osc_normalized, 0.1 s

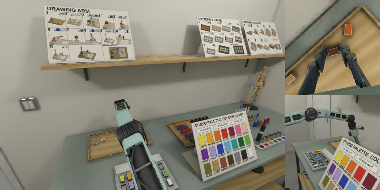R 822 -39 37, 32 -16 -93, -44 -90 0, 39. Base. Camera 8 105 667, 87 -30 -39, -33 -95 0

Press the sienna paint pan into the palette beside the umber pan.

[0.002, -0.003, 0.002, 0.000, 0.000, 0.000, 0.43, 0.000, 0.000, 0.000]
